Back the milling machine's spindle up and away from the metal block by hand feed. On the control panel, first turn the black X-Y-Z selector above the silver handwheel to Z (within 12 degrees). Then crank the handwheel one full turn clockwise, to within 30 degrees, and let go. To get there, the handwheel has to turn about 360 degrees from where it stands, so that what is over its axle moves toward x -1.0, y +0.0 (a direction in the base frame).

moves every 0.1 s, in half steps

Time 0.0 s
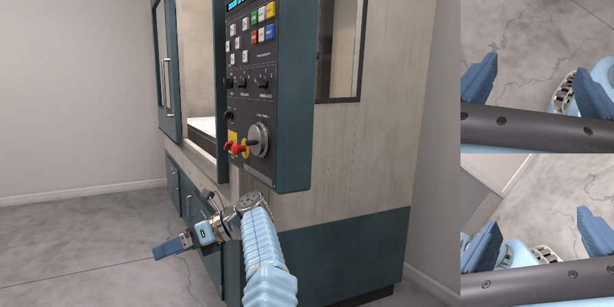C513 R462595411410543504524540588094e512588331 L329597360548564560578501437094e349584266

R501496498 L501498498
R501492498 L501494498
R501482498e500486500 L501482498e500486500
R499468497e500468500 L499466497e500468500
R499454497e500456500 L499452497e500456500
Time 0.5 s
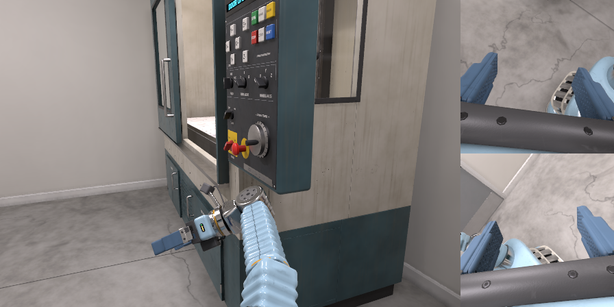C513 R462592411410543504524541588094e512585331 L329594360548564560578501437094e349581266

R501444498e499454502 L499444497e499454502
R501442498e498454504 L500444500e498454504
R500450500e499454502 L500450500e499454502
R500452500e500454500 L501452498e500454500
R501452498e500454500 L501452498e501454498
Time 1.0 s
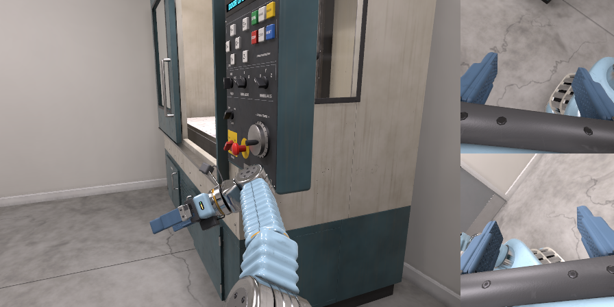C513 R462578411410543504524541588094e512574331 L329580360548564560578501437094e349569267

R499450497e500454500 L501452498e500454500
R499454497e500456500 L501454498e500456500
R501454498e500456500 L499454497e500456500
R501454498e500456500 L499454497e500456500
R501458498e501456498 L501460498e501456498
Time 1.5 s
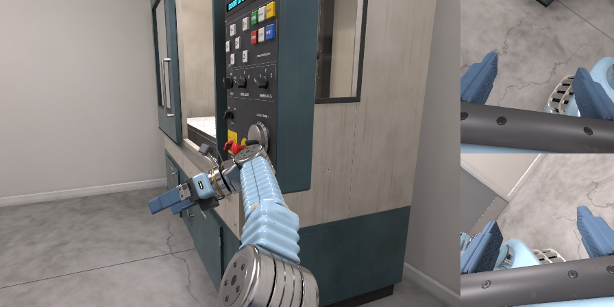C513 R462567411410543504524540588094e512563331 L329568360548564560578501437094e349558267

R501472498e504462497 L501472498e502462496
R501488498
hold
hold
hold
hold
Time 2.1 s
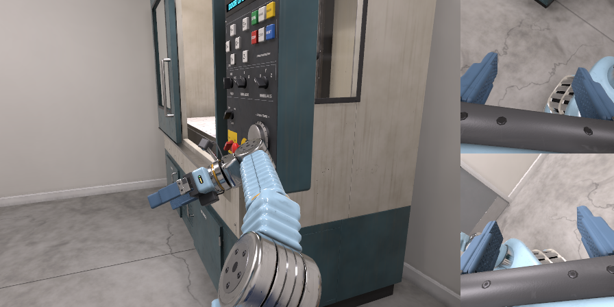C513 R462565411410543504524541588094e512558331 L329566360548564560578501437094e349553266

R504486506506508510460
R509474513513518519460
R515464520522526528462 L501496498
R517458524527532533500
R520456527532538531500
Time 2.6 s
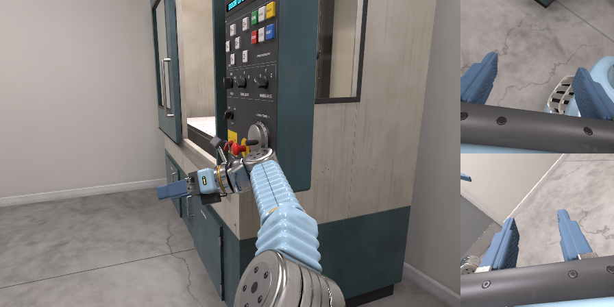C513 R464559415406526524531534589047e518562323 L329566360548564560578501437094e349553266

R524454529535542528500
R524454529538544523500
R526454528537544520500
R527456526538546514500
R527456526538546509500
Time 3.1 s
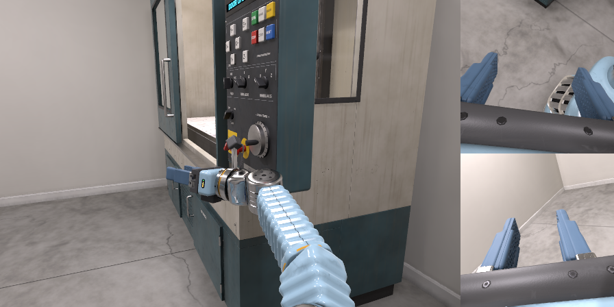C513 R469549422417498556555517582047e526570311 L329566360548564560578501437094e349553266

R527456526536548504500
R530456525535550501500
R531458524533550496500
R531460524530552492500
R531460524528552489500
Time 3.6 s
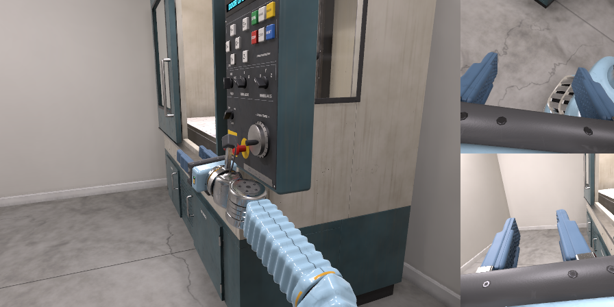C513 R477539429447476581584496554047e535580311 L329566360548564560578501437094e349553266

R530462521524552487500e525522545
R530460521521554483500
R530458521519556483500
R531458519517556479500
R530460516512556479500
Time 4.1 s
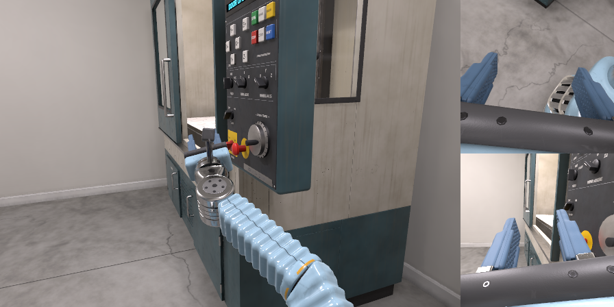C513 R485530435486464592597475505047e535578319 L329566360548564560578501437094e349553266

R529460518507556477500
R529462518502556477500
R531462519497556479500
R530464516494556480500
R530464516490556480500
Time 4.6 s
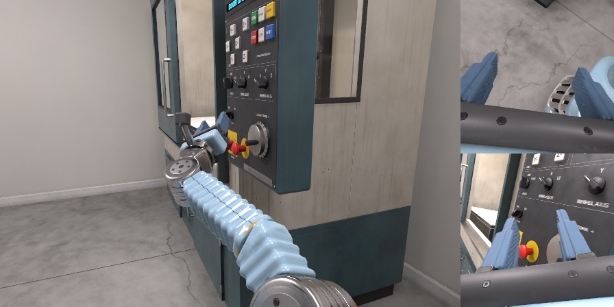C513 R493521440523462590581457461047e520563321 L329566360548564560578501437094e349553266

R531466515487556481500
R531466515484556483500
R531466515480554486500
R529466514477554489500
R529468514473554492500
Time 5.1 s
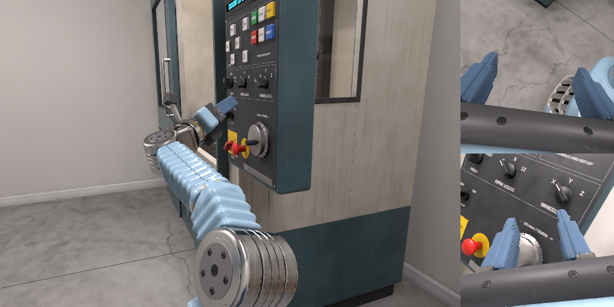C513 R501513444558469575549439438047e504553332 L329566360548564560578501437094e349553266

R528468511471552495500
R528468511470552499500
R527470508470550503500
R524472509468548507500
R520476505474538508500
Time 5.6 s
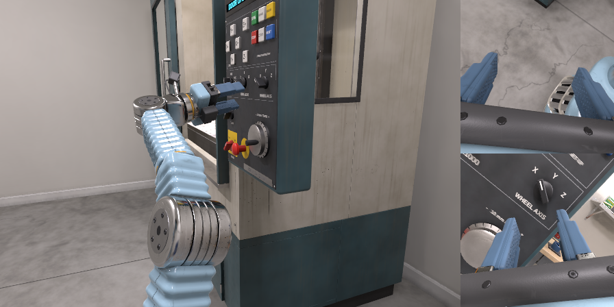C513 R507507447584485553524424440047e484551352 L329566360548564560578501437094e349553266

R512484503482526505500
R507490499492512503500
hold
hold
hold
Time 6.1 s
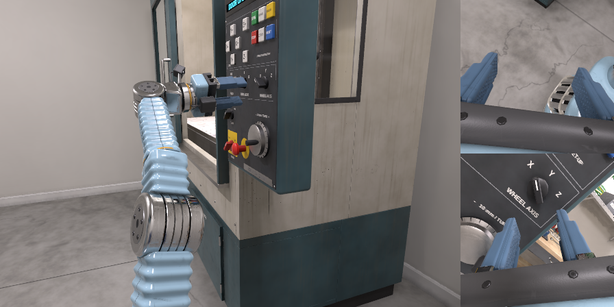C513 R509504447591493540518418445047e476553361 L329566360548564560578501437094e349553266

hold
hold
hold
R502494496
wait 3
R515490511502498496500
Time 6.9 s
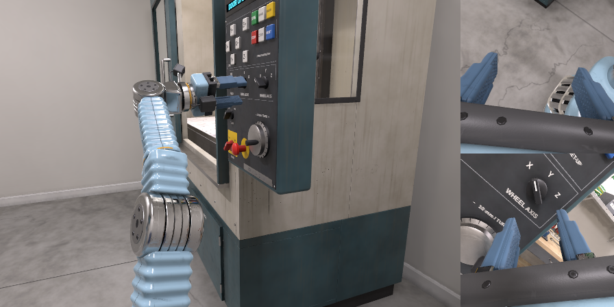C513 R509504447591493540518418445047e475553361 L329566360548564560578501437094e349553266

R529480527503496493500
R541478535504494491500
R544478534504494491500
R543480527
R536486522502496496500
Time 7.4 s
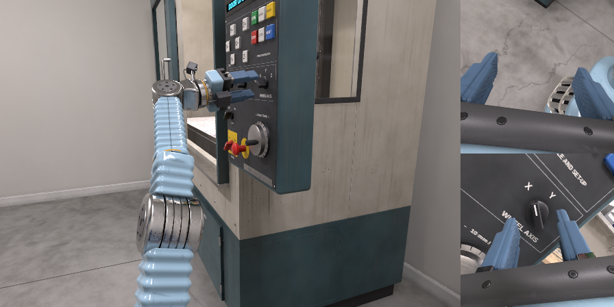C513 R518499455589487543515419444047e475556367 L329566360548564560578501437094e349553266

R524490514
R517492506
R508494502
hold
hold
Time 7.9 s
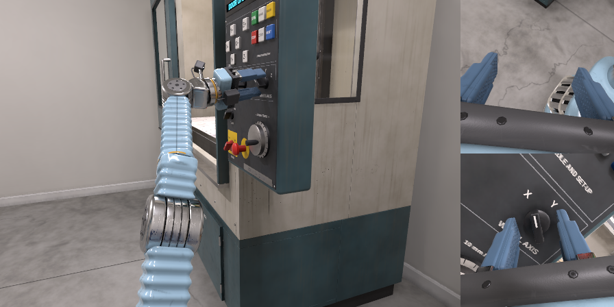C513 R522498457589486544515419444047e475558370 L329566360548564560578501437094e349553266

hold
R501498498500500500460
R501498498500500500460
R501498498500500500460
R501498498500500500470
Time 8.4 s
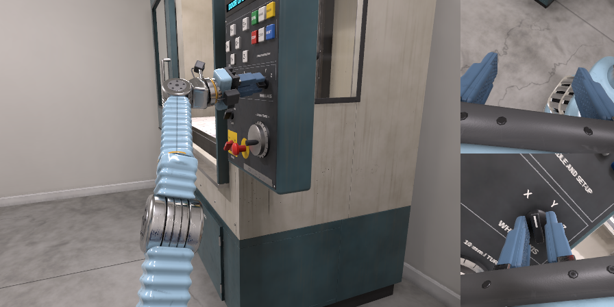C513 R522498457588486544515419444016e475558370 L329566360548564560578501437094e349553266

hold
hold
R502496496504500500500
R501496498519498507500
R499496497536496517500
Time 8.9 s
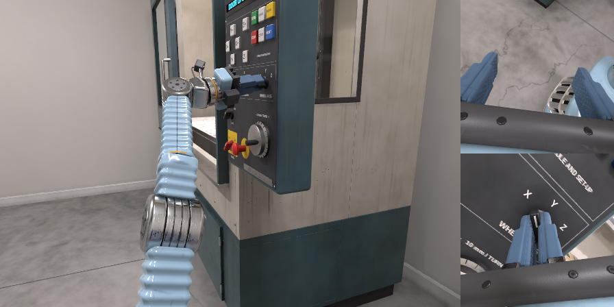C513 R522499457588486545517420443010e475558370 L329566360548564560578501437094e349553266

R499496497558494528500
R499496497572490534500
R499498497578488537500
R501498498579484540500
R501498498580482542500
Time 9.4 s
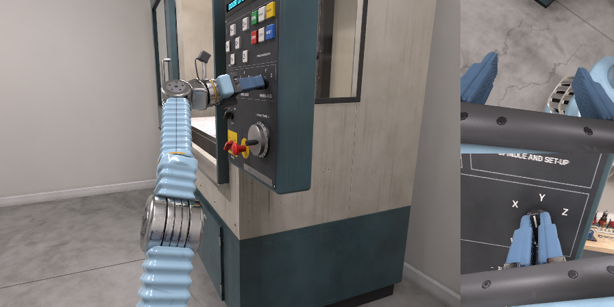C513 R522498457589484542538475411010e475558371 L329566360548564560578501437094e349553266

R501498498581482543500
R501498498580482542500
R499498497578480541500
R499498497580480540500
R499498497579482540500
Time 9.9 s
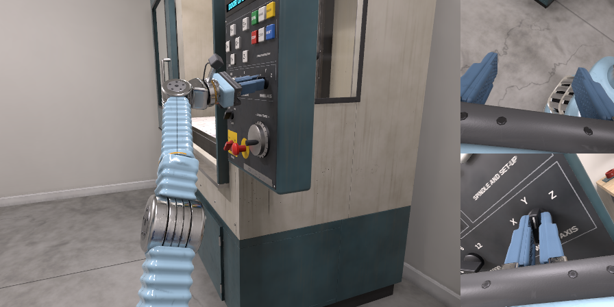C513 R522498457589485543544551426012e476558371 L329566360548564560578501437094e349553266

R499498497566484534500
R498498499550486526500
R496498498528490516500
hold
hold
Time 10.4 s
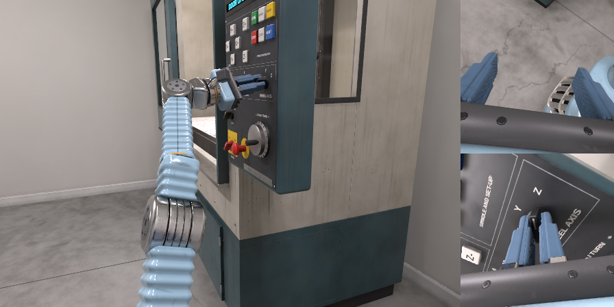C513 R522498457589485543536581453012e475559372 L329566360548564560578501437094e349553266

R495498496502496501535
R492498494
R477500487
R465506481e501478461
R447528472498500504500
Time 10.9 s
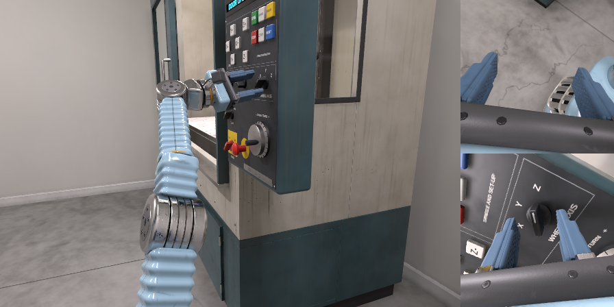C513 R519499456589485544536581454047e476556367 L329566360548564560578501437094e349553266

R439552466497504507500
R442576468496506509500
R455590474496508509500
R469600481495508511500
R482604487495510511500
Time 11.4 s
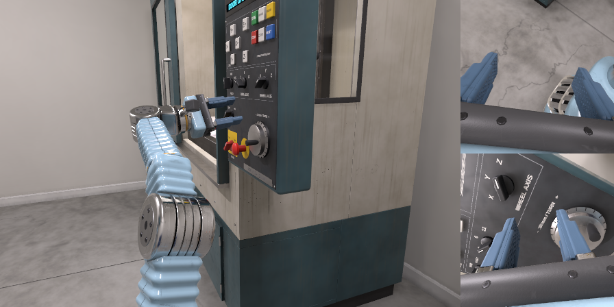C513 R505519449591492540529582451047e480552356 L329566360548564560578501437094e349553266

R504600495494510513500
R526592506494510513500
R546560511496508509500
R554528517
R550506515
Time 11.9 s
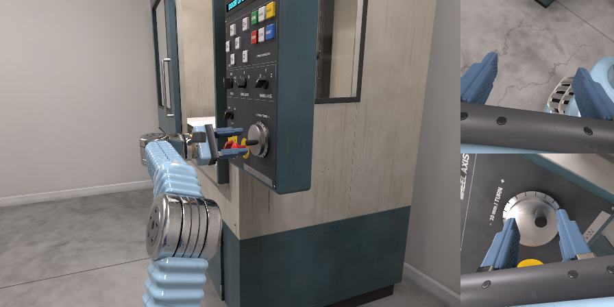C513 R512537451594499534520582446047e483552356 L329566360548564560578501437094e349553266

R541500513
R527498508
R516498503
R508496502
hold
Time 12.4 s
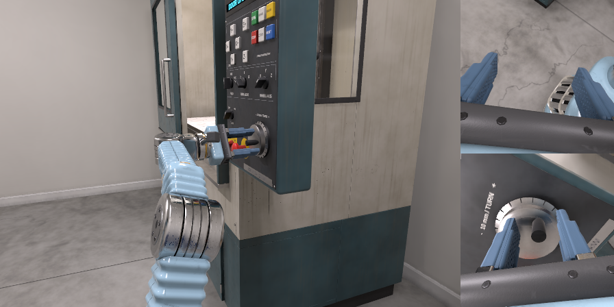C513 R518538453594500534520582446047e484553357 L329566360548564560578501437094e349553266

hold
hold
R501498498502500501466
hold
hold
hold
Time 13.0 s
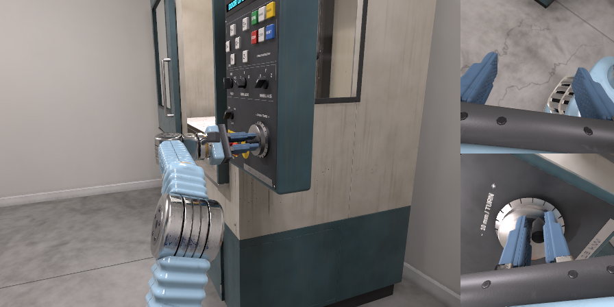C513 R519538453594500534519582447015e484553357 L329566360548564560578501437094e349553266

R499496497
hold
R499502497500500500497
R499510497
R497522501
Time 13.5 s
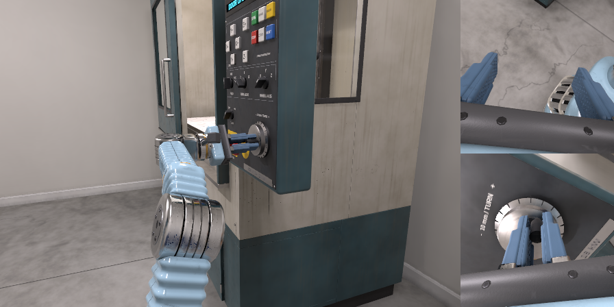C513 R518539453594500534520582447016e484553357 L329566360548564560578501437094e349553266

R496530509
R491530518
R489526528498498499508
R485518535498498499506
R484506539499498502508
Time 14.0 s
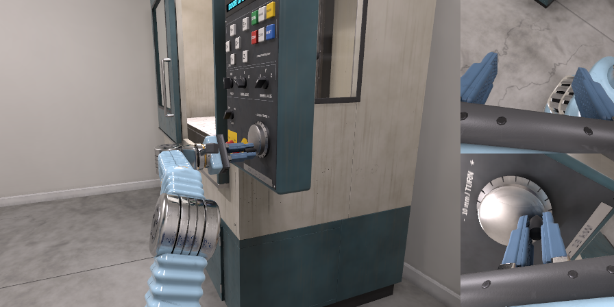C513 R517546458594500534520582446016e482554361 L329566360548564560578501437094e349553266

R484492539500498500507
R485478535
R487466527
R491460520
R493456510
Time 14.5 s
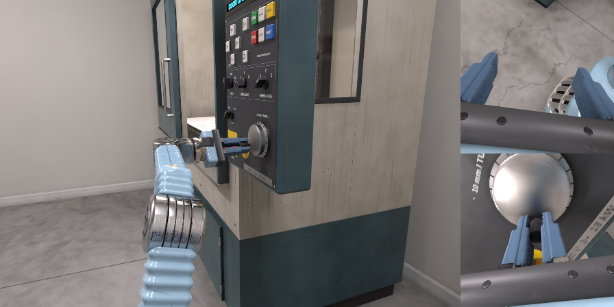C513 R514543466594500535520582446016e476558369 L329566361548564560578501437094e349553266

R497454501
R502456492500500500500
R506458483
R508464475
R510472469
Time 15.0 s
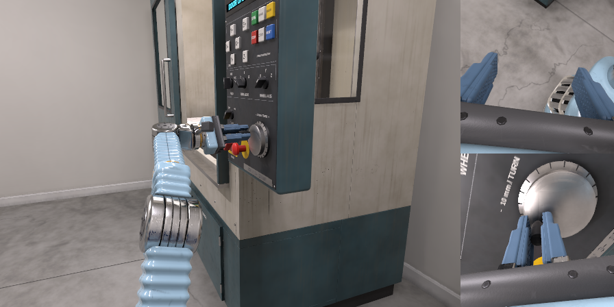C513 R514533465594500535520582447016e475558370 L329566360548564560578501437094e349553266

R514480462
R513492458
R515506459
R513518464
R512528470
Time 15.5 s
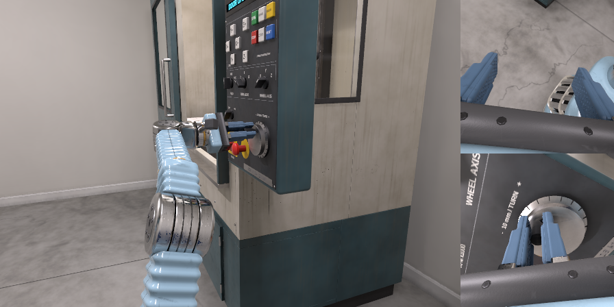C513 R517531456594500535520582447016e481554361 L329566360548564560578501437094e349553266

R509536477
R507534486
R503528493
R501520498
hold
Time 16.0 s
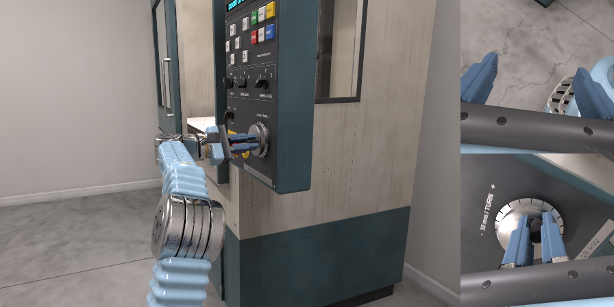C513 R518538453594500535520582447016e485553356 L329566360548564560578501437094e349553266

hold
hold
R499498497500500500540
R493498497500500500540
R480498491500500500540
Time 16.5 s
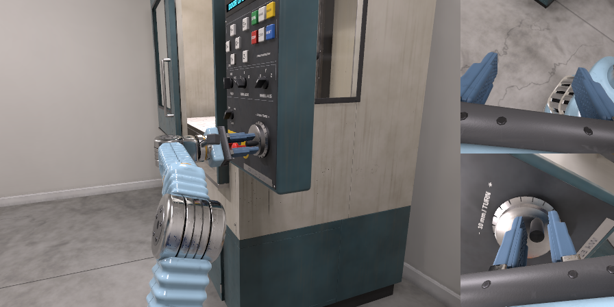C513 R518539453594500535520582446029e485553356 L329566360548564560578501437094e349553266

R467498486500500500540
R450496479500500500540
R437496474500500500529
R433496473
R439498475
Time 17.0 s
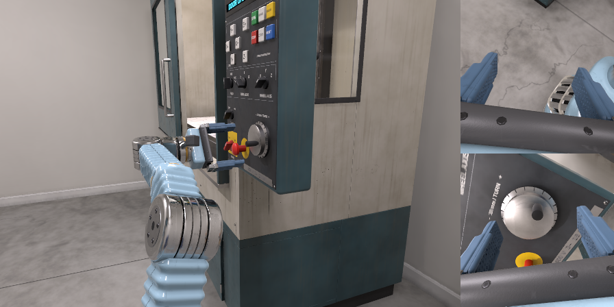C513 R505539448594500535520582446094e483552355 L329566360548564560578501437094e349553266

R454498480
R467498486
R484498492
hold
hold
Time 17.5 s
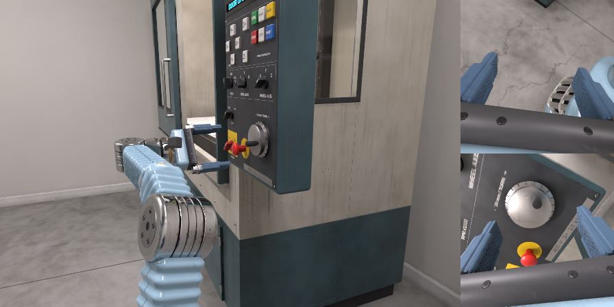C513 R497539445594500535520582446094e481552355 L328566360548564560578501437094e349553266

hold
hold
hold
hold
hold
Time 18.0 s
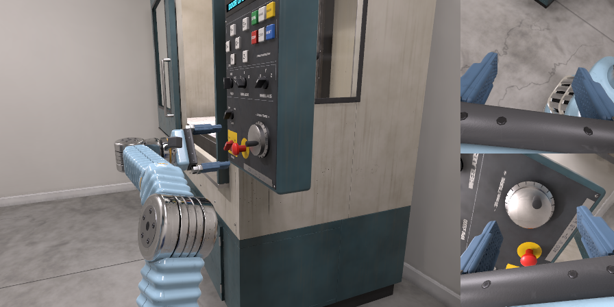C513 R497539445594500535520582446094e481552355 L329566360548564560578501437094e349553266

hold
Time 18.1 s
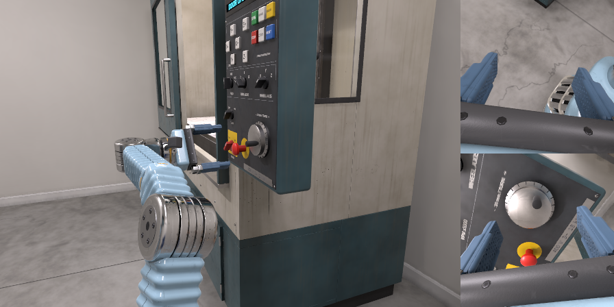C513 R497539445594500535520582446094e481552355 L329566360548564560578501437094e349553266

hold
hold
hold
hold
hold
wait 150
done
